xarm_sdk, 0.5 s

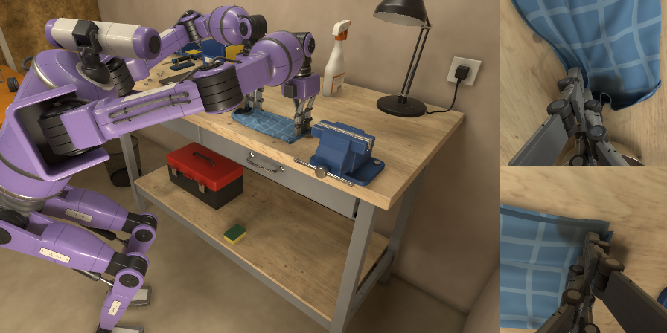R 735 25 918, 10 -10 -99, 69 -71 14, 0. L 589 181 939, 0 0 -100, -75 -66 0, 0. Camera 517 -917 1397, 5 83 -55, 100 -6 0
right.set_servo_cartesian([734.5, 25.5, 917.6, 172.1, -0.1, 44.1])
right.set_gripper_position(0)
left.set_servo_cartesian([588.9, 181.4, 938.8, 180.0, 0.2, -48.4])
left.set_gripper_position(0)

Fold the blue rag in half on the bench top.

right.set_servo_cartesian([735.5, 25.3, 911.6, 172.2, 0.2, 44.2])
left.set_servo_cartesian([602.9, 199.4, 935.9, 179.8, 0.2, -48.4])
left.set_gripper_position(6)
